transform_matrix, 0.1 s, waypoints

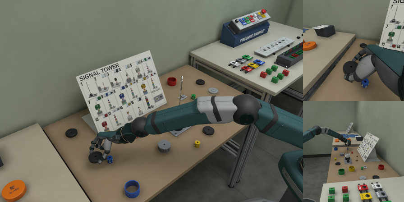R 844 -265 68, 57 31 -76, 47 -88 0, 32, tips 15 13 124, 15 78 125, 6 44 63. Base. Camera 769 405 827, -17 -78 -61, -98 22 1
matrix: 0.672 0.474 0.569 0.844 0.362 -0.881 0.305 -0.265 0.646 0.001 -0.763 0.068; gripper: 0.032; thumb: 0.015 0.013 0.124; index: 0.015 0.078 0.125; middle: 0.006 0.044 0.063
base: 0.000 0.000 0.000

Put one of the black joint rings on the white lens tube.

matrix: 0.670 0.489 0.559 0.781 0.373 -0.872 0.316 -0.290 0.642 -0.003 -0.766 0.137; gripper: 0.018; thumb: 0.015 0.029 0.122; index: 0.016 0.062 0.123; middle: 0.006 0.044 0.064
